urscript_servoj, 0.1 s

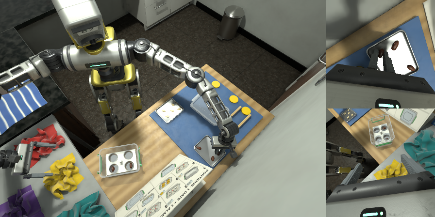R joints 104 54 -103 75 -39 77 -76, 511 -226 199, -1 71 -71, 100 1 0, 110. L joints 82 54 -92 37 -80 68 -28, 555 545 28, 24 -4 -97, -16 -99 0, 14. Torso joints 389. Base. Camera 725 230 960, -45 6 -89, 15 99 -1
servoj([1.8065, 0.9501, -1.7969, 1.3141, -0.6741, 1.3360, -1.3266]) # right
rq_move(0) # right
servoj([1.4272, 0.9432, -1.6078, 0.6540, -1.3882, 1.1904, -0.4810]) # left
rq_move(223) # left
set_torso([0.389])
set_base([0.000, 0.000, 0.0000])

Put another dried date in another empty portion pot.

servoj([1.4376, 0.9527, -1.6095, 0.6714, -1.3936, 1.1974, -0.4714]) # left
rq_move(228) # left
set_base([0.000, 0.000, 0.0004])
